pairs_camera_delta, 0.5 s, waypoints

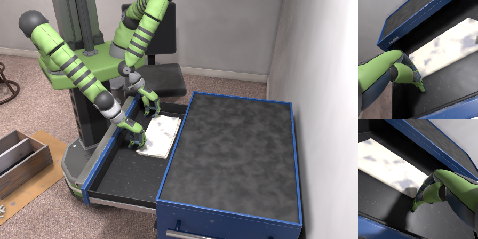R -193 114 1444, -3 79 61, 98 15 -15, 11, tips 17 21 147, 15 61 144, 6 33 79. L -144 -24 1629, -4 80 61, -98 -15 14, 11, tips 16 -21 147, 15 -61 144, 6 -33 80. Camera 1835, 0 -80 -60

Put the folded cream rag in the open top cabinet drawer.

R: position x=-1 y=-28 z=-22 rotation rx=-0.1 ry=+0.0 rz=+0.0 grip=+1 thumb thumb_x=-2 thumb_y=+0 thumb_z=+0 middle middle_x=+0 middle_y=+0 middle_z=+1 | L: position x=+0 y=-29 z=-21 rotation rx=+0.0 ry=-0.1 rz=+0.1 grip=+1 thumb thumb_x=-1 thumb_y=+0 thumb_z=+0 index index_x=+0 index_y=+0 index_z=+0 middle middle_x=+0 middle_y=+0 middle_z=+1
